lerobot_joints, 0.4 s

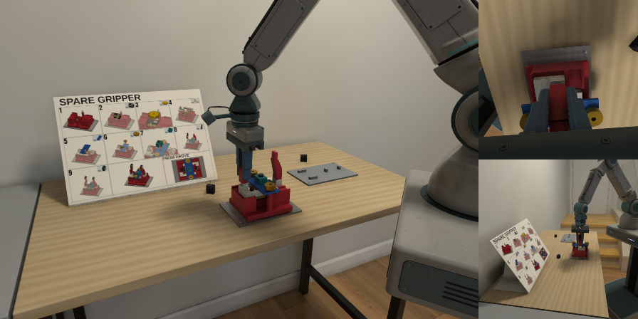R joints 9 33 15 114 -15 35 -39, 520 22 110, 0 0 -100, 81 -58 0, 19. Torso joints 552. Base. Camera 172 670 415, 46 -82 -34, -87 -49 1
{"j1.pos": 9.4, "j2.pos": 33.1, "j3.pos": 15.2, "j4.pos": 114.0, "j5.pos": -15.0, "j6.pos": 34.7, "j7.pos": -38.5, "grip.pos": 17, "t1.pos": 552.0, "forward.pos": 0.0, "left.pos": 0.0, "turn_left.pos": 0.0}

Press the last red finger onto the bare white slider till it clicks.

{"j1.pos": 8.8, "j2.pos": 35.0, "j3.pos": 14.4, "j4.pos": 114.0, "j5.pos": -15.7, "j6.pos": 32.8, "j7.pos": -38.0, "grip.pos": 0, "t1.pos": 551.8, "forward.pos": 0.0, "left.pos": 0.0, "turn_left.pos": 0.0}
